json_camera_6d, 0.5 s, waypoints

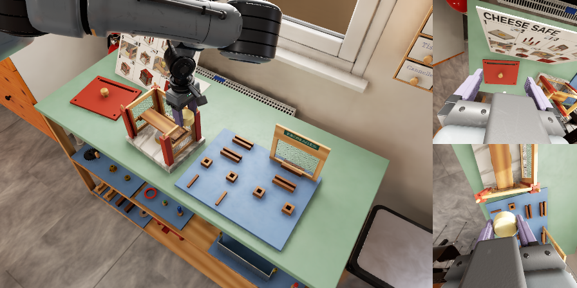R -95 -86 989, 0 62 78, 64 -61 48, 49. L -391 -525 1228, 0 62 79, 84 43 -34, 94. Base. Camera 978, 0 -62 -79
{"right": {"position": [-0.095, -0.086, 0.989], "rotation": [-0.772, -0.498, 0.394, 0.635, -0.606, 0.478], "gripper": 0.049}, "left": {"position": [-0.391, -0.525, 1.228], "rotation": [0.549, -0.657, 0.516, 0.836, 0.430, -0.341], "gripper": 0.094}, "base": [0.000, 0.000, 0.000]}

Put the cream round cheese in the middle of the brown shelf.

{"right": {"position": [-0.186, -0.152, 1.057], "rotation": [-0.767, -0.503, 0.398, 0.642, -0.602, 0.475], "gripper": 0.046}, "left": {"position": [-0.391, -0.525, 1.229], "rotation": [0.549, -0.657, 0.516, 0.836, 0.430, -0.342], "gripper": 0.094}, "base": [0.000, 0.000, 0.000]}
